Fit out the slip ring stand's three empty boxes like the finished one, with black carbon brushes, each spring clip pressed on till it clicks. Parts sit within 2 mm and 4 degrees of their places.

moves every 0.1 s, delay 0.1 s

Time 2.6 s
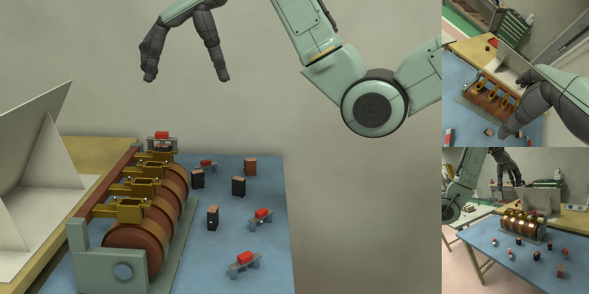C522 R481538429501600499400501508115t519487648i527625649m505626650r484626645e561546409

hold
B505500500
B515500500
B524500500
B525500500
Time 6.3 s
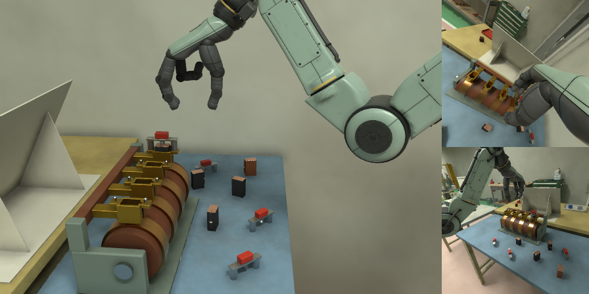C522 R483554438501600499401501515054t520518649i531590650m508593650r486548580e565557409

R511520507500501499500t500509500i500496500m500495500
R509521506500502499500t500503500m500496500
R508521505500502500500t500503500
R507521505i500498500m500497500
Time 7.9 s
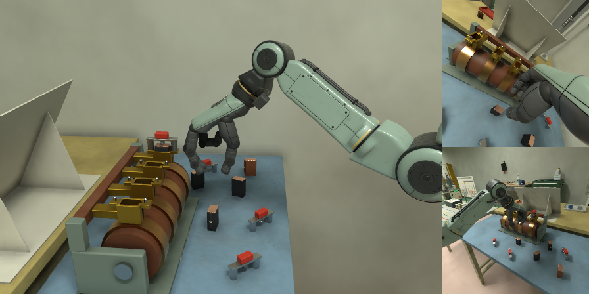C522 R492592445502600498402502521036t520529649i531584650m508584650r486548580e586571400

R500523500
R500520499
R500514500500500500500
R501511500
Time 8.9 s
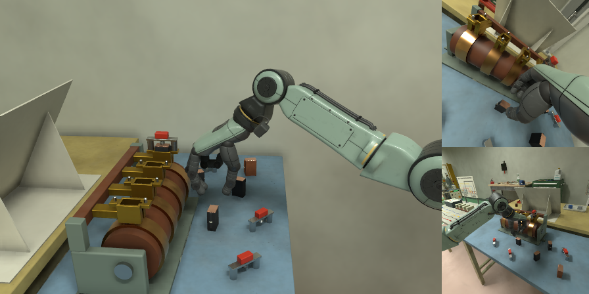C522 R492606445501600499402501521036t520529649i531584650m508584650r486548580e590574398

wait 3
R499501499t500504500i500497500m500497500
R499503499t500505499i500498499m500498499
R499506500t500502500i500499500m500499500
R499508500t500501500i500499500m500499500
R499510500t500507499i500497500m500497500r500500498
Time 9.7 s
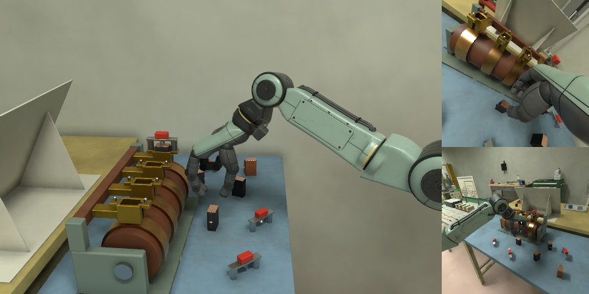C522 R492608445501600499402501521031t520532648i531582650m508582649r486548580e590574397

R499511500t500501500i500499500m500499500r500501500
R499512500t500501500m500499500r500500501
R500512500t500496500i500501500r500500501
R500511500t500498500
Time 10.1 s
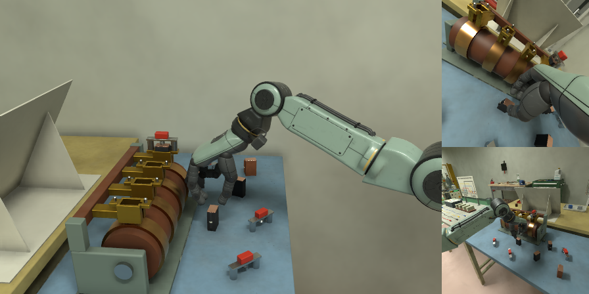C522 R491612445501600499402502521027t520535648i531580650m508580649r486549579e591574397

R500511500
R499510500
R500509500
R500506500
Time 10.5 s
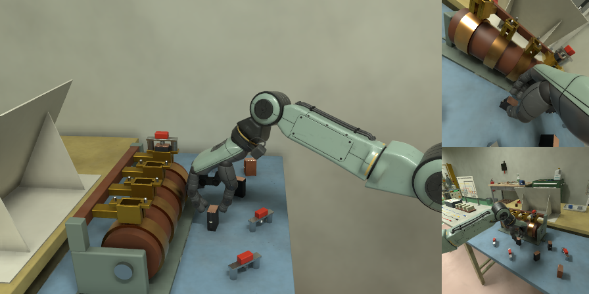C522 R491618445501600499402502521029t519533648i531581650m508580650r486548580e592574396

R500504500i500499500
hold
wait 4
Rt500502500i500498500m500497500
Rt500504500i500496500m500496500
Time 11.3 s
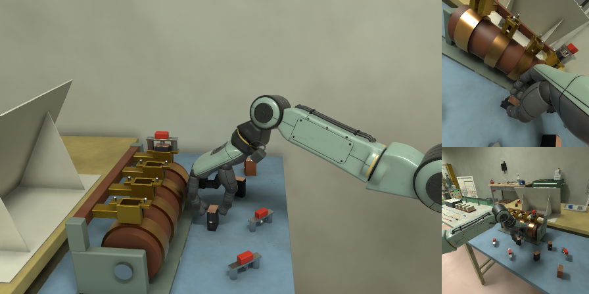C522 R491619445501600499402501521028t519533648i531580650m508580650r486548580e592574396

Rm500496500
Rt500503500i500496500m500496500
Rt500503500i500496500m500496500
Ri500496500m500496500
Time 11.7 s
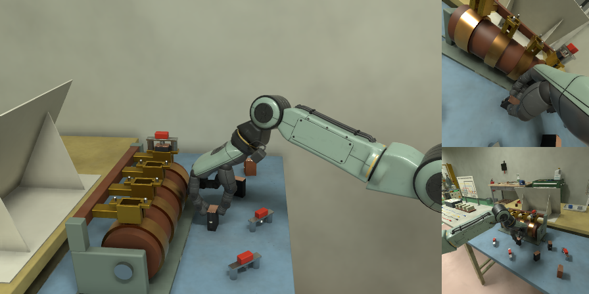C522 R491619445501600499402501521019t520536648i531575650m508575650r486548580e592574396

Rt500498500i500496500m501500500
Rt500503499i500500499m500499499
Rt501509498i499498499m500497499r500500497
Rt501516496i499496498m499494497r500500496
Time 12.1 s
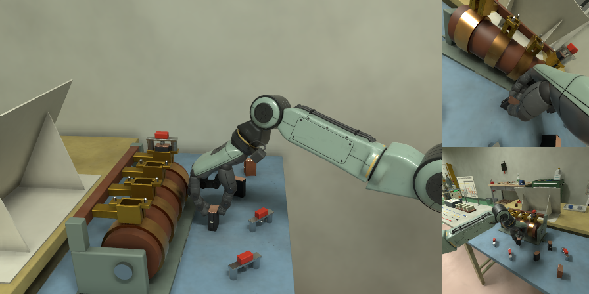C522 R491619445501600499402501521019t519535648i531572650m508574650r486548580e592574396

Ri499494498
Ri499493498m500493497r500500497
Rr500500497
R500500500r500500497
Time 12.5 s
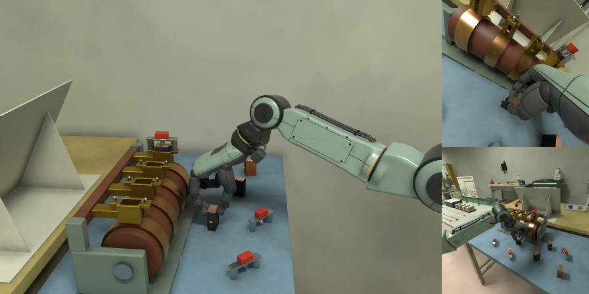C522 R491619445501600499402501521015t520539648i530573649m508573649r487548576e592574396

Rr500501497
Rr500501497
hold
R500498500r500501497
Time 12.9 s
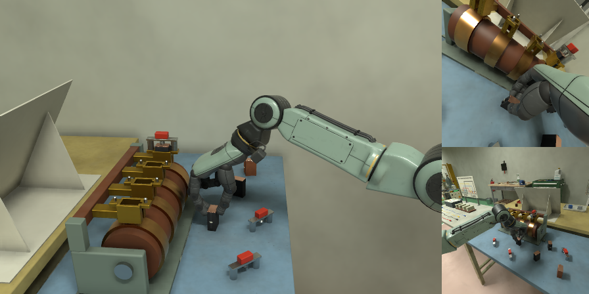C522 R491619445501600499402501521015t520539648i530573649m508573649r486549572e592574396

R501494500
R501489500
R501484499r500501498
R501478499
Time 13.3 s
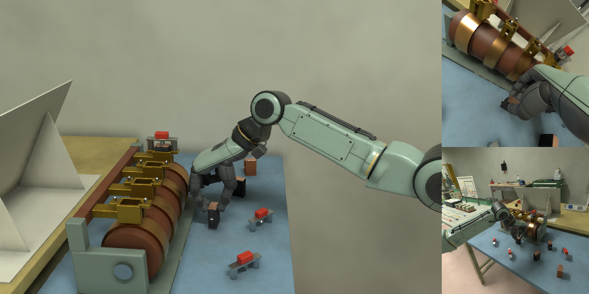C522 R491616445501600499402501521015t520539648i530573649m508573649r486550569e592574396

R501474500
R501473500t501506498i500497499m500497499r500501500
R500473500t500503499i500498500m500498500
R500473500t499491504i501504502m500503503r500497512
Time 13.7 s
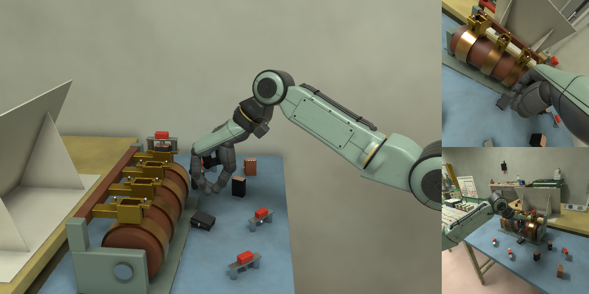C522 R492605445501600499402501521000t521551645i530567648m508566647r486552567e591574397

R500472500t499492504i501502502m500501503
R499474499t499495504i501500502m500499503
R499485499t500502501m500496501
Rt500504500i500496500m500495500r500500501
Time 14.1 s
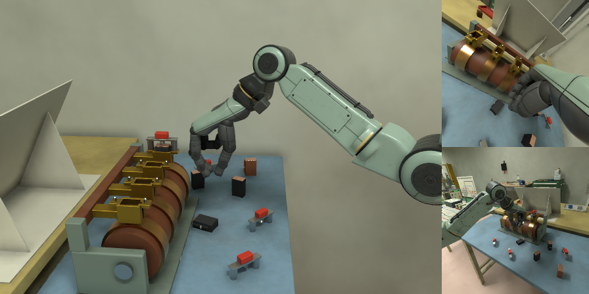C522 R492593445501600499402501521004t519544649i531568650m508567650r486548579e587572400

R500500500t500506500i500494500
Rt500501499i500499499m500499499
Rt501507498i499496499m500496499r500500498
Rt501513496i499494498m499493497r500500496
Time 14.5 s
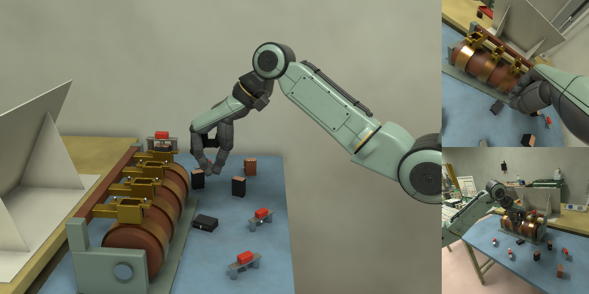C522 R492593445501600499402501521000t520549648i531564650m508563650r486548580e587572400

Rt501515495i499493498m499492497
Rt501508498i499496499m500496498r500500496
Rt500502499i499499499m500499499r500500497
R500500503500501500500t500497500i500503500m500503500r500500499
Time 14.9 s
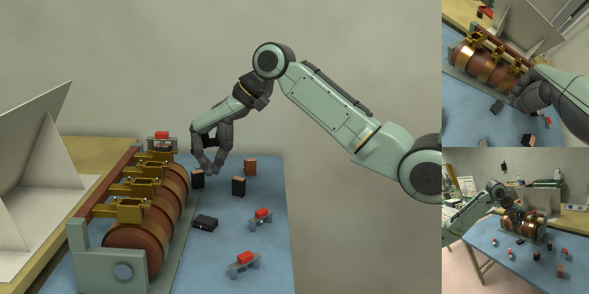C522 R492593445501600499402501521000t520552648i531562650m508561649r486548575e587572400

R501500507500503500500t500488501i501509501m500511501r500500503
R501500511499504500500t500480501i501513501m500513500r500500506
R501500515499506501500t500482501i500517501m500516500
R501500519499508501500i500512500m500512500
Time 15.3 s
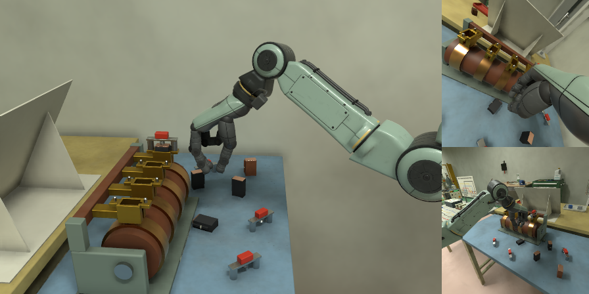C522 R492593448501600498403502526016t520537649i531573650m508572650r487548578e586571401

R501501522499509500500
R501502524499510500500
R501502523499511501500
R501502522499511501500
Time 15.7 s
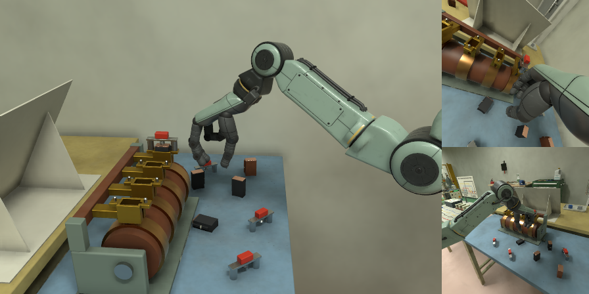C522 R492594458500600496408502540033t520530649i531582650m508582650r486548580e585570404

R501502522499511501500
R500503521499511501500
R500504521500511501500
R500504521499511501500
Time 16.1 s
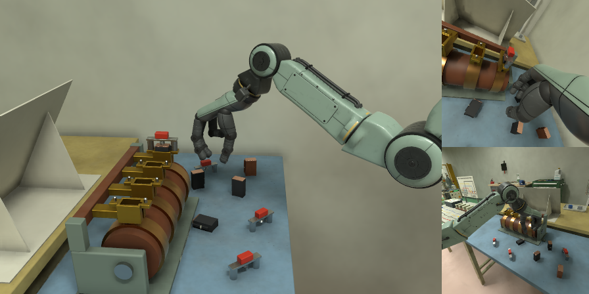C522 R492595468498600494416502555033t520530649i531582650m508582650r486548580e584569407

R499503521499511501500
R497504521499512501500
R495505521500513502500
R492505521499514502500
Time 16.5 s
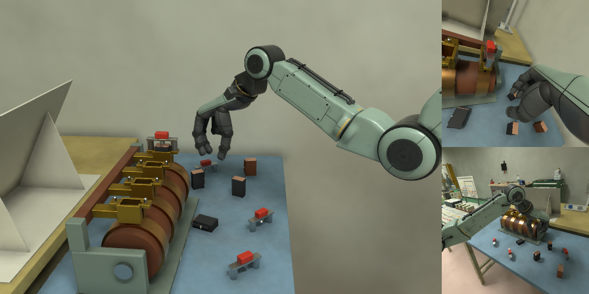C522 R491597477495600492427502569033t520530649i531582650m508582650r486548580e582567410

R489506522499515502500
R487507522500515502500
R487509520500515502500
R487509518500513502500
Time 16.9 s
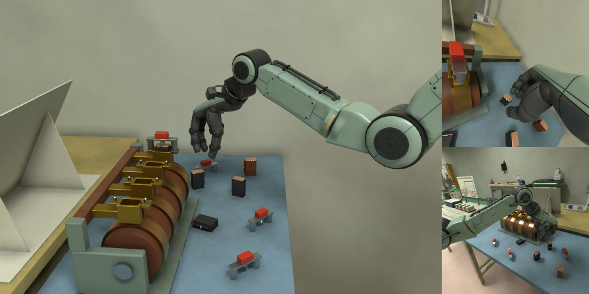C522 R485600487490599492445502583033t520530649i531582650m508582650r486548580e577563414

R487509516500511501500
R489511512500509501500
R492512508501507501500
R495514505501504501500
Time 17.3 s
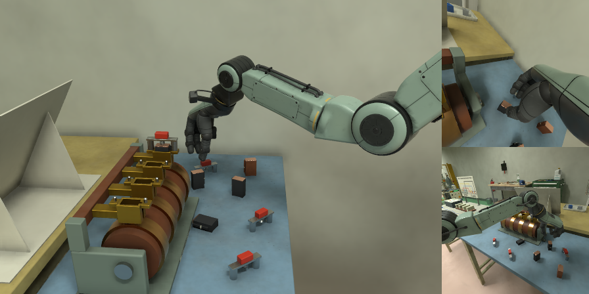C522 R480605493487599492458502591033t520530649i531582650m508582650r486548580e571558417

R497514503500502500500
R498513502500501500500
R499510501
R500506500
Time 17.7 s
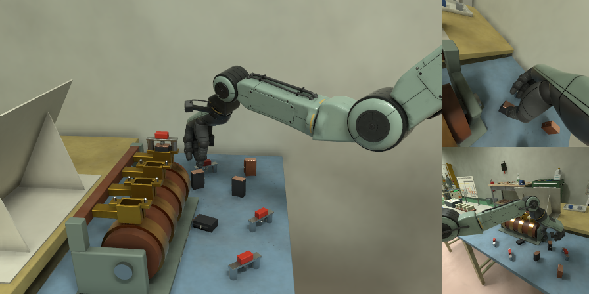C522 R479610495487599493461502592033t520530649i531582650m508582650r486548580e569556418

hold
hold
hold
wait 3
R500501500
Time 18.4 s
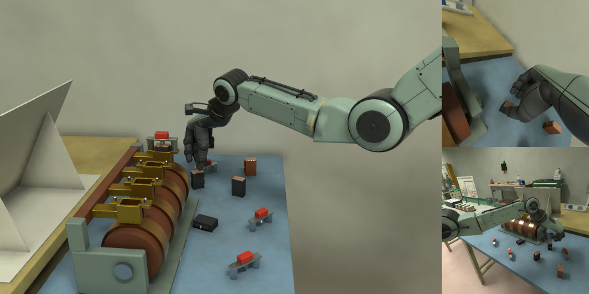C522 R479611495487599493461501592033t520530649i531582650m508582650r486548580e570556418

R500503500
R500505500500501500500
R500507500
R500508500
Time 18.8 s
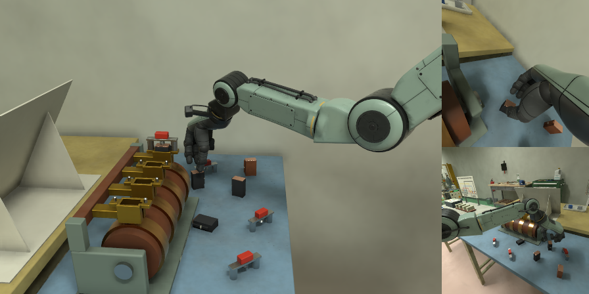C522 R479613495487599493462501592033t520530649i531582650m508582650r486548580e570556418

R500509500
R500511500
R500511500
R500509500
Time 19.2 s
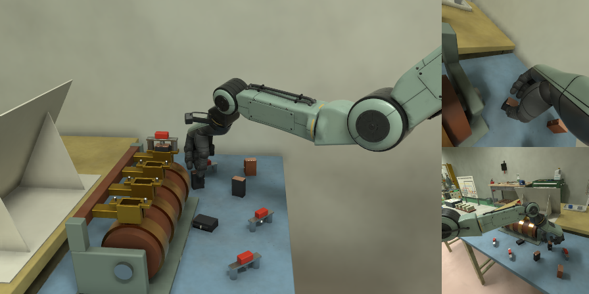C522 R479618495487599493462502592033t520530649i531582650m508582650r486548580e569556418

R500507500
R500505500
R501504500
hold
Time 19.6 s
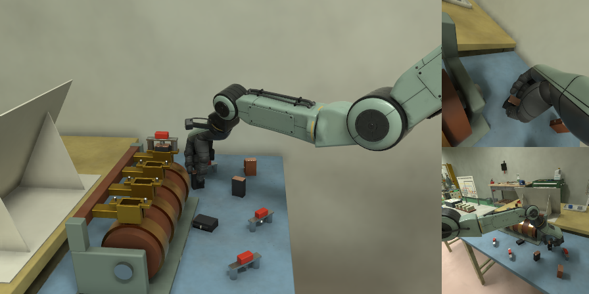C522 R479621495487599493462502592033t520530649i531582650m508582650r486548580e569556418

hold
hold
Rt500505500i500495500m500496500
Rt500507500i500493500m500495500
Rm500495500
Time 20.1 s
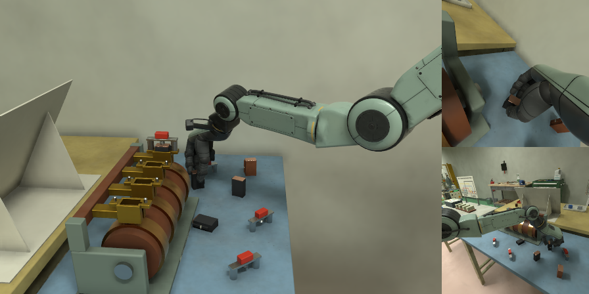C522 R479621495487599493462501592029t520532649i531580650m508580650r486548580e569556418

Rt500505500i500493500m500495500
Rt500505500i500493500m500495500
Rt499505500i500493500m500495500
Rt500500499i499499499m500494499
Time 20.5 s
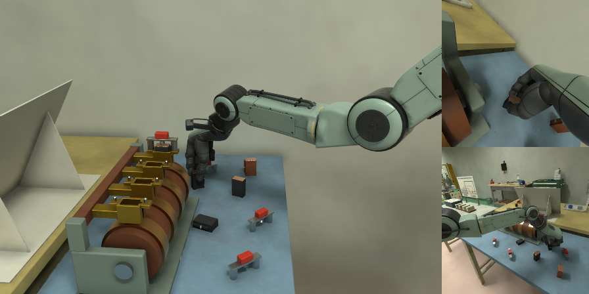C522 R479621495487599493462501592017t520537650i532573651m508574650r486548580e569556418

Rt500506498i499496498m500498499
Rt501513496i498494498m500496498r500500497
Rt502519494i499491497m500495497r500500496
Rt502519495
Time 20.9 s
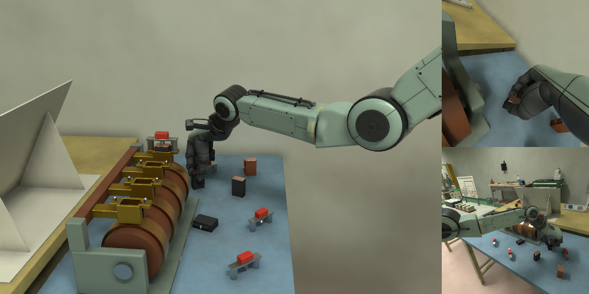C522 R479621495487599493462501592016t519538649i531572650m508573650r486548578e569556418

Rt502517495i499491497m499493497r500500496
hold
Rr500500497
Rm500493497r500501497
